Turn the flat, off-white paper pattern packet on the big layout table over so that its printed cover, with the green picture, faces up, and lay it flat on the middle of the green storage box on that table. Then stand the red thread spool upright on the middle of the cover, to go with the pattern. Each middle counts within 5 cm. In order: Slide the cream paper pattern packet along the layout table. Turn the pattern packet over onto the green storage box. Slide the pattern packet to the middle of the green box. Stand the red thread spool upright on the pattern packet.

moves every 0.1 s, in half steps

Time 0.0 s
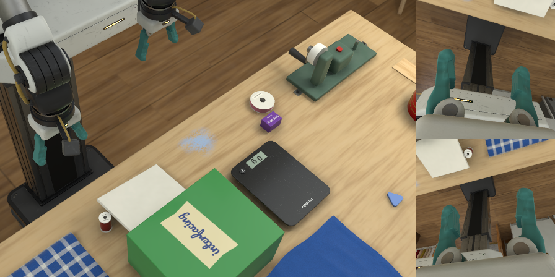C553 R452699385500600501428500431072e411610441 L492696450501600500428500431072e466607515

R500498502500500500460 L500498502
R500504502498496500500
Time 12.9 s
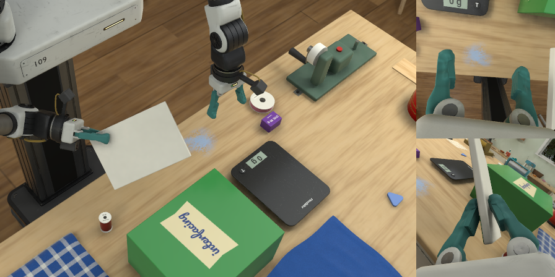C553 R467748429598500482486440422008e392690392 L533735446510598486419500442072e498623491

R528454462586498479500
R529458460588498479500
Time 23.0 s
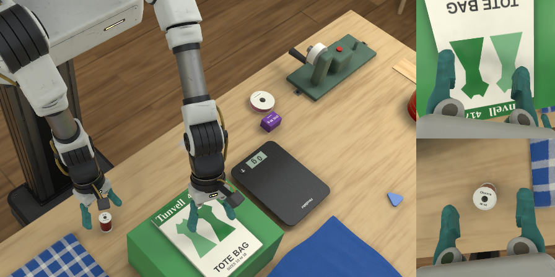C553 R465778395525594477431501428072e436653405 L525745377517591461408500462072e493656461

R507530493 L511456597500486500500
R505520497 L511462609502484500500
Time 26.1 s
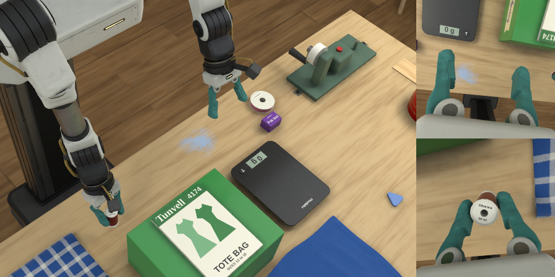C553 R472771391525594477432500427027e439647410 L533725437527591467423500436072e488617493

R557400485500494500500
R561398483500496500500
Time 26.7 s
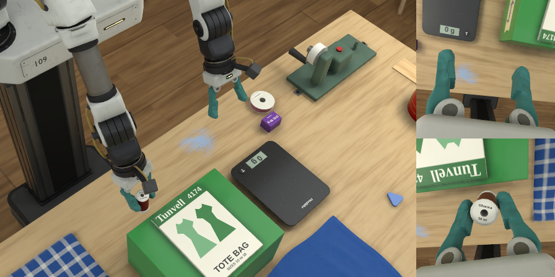C553 R491743386527594479437501423027e444631430 L533725437527591467423500436072e488617493

R595462473498492500500
R600484469498490500500
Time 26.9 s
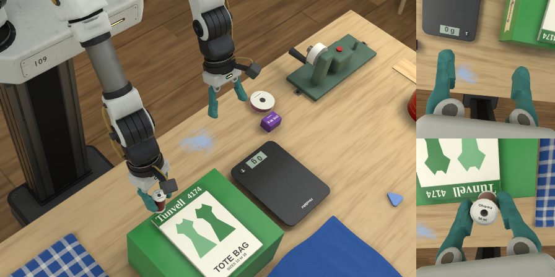C553 R500739383527594480439501421027e448634433 L533725437527591467423500436072e488617493

R601498465498490500500
R590506470498492498500
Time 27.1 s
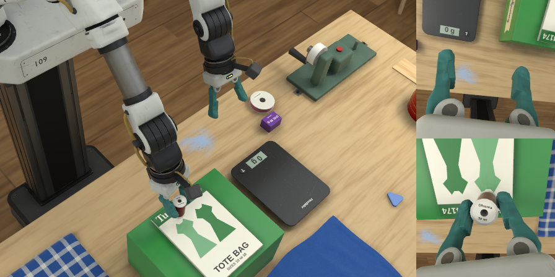C553 R508739380527594481441500419027e452640432 L533725437527591467423500436072e488617493

R577510476498494498500e536572491
R555510484498496498500
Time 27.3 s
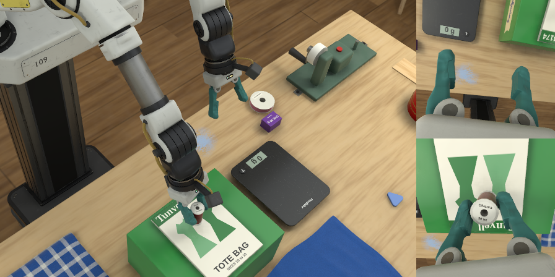C553 R517740377528594481443500418027e456647431 L533725437527591467423500436072e488617493

R534508491
R515506494
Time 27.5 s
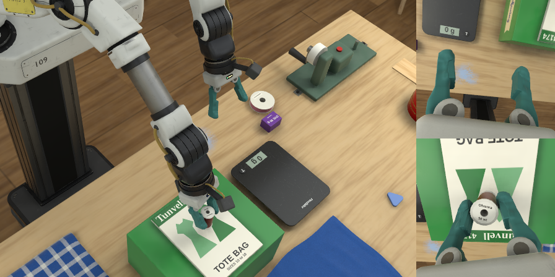C553 R523741376528594481444500417027e458651431 L533725437527591467423500436072e488617493

hold
hold
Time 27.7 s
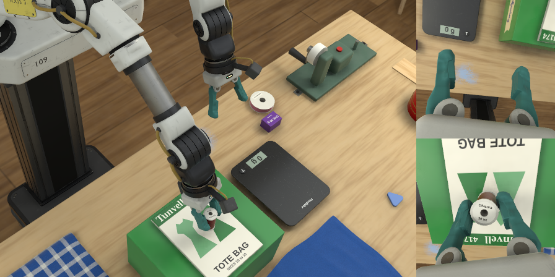C553 R524741375528594481444500417027e458652431 L533725437527591467423500436072e488617493

hold
hold
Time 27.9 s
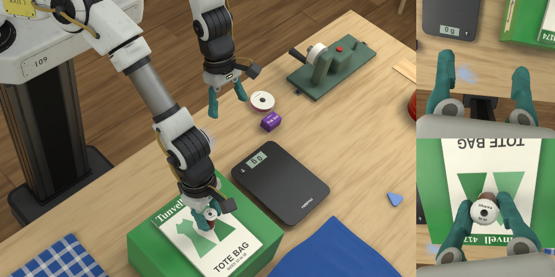C553 R524741375528594481444500417027e458652431 L533725437527591467423500436072e488617493

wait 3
R496498499
hold
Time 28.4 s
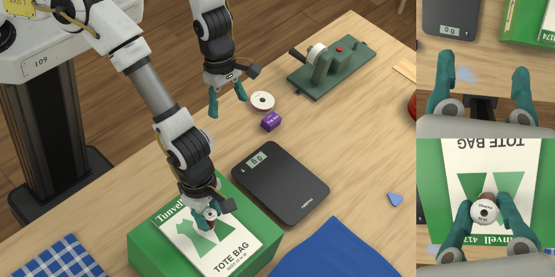C553 R523741375528594481444500417027e458652430 L533725437527591467423500436072e488617493

hold
hold
R498500502
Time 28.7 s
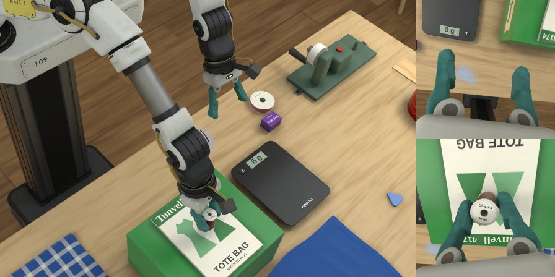C553 R523741375528594481444500417027e458652430 L533725437527591467423500436072e488617493

R498504502
R498508500
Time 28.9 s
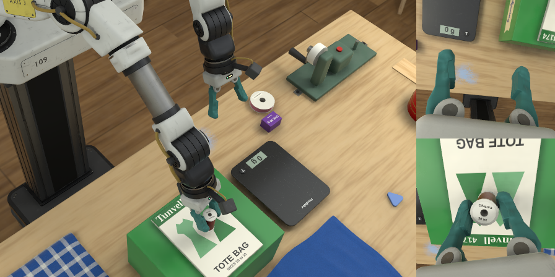C553 R523742375528594481444500417027e458653430 L533725437527591467423500436072e488617493

R496510499
R496512501
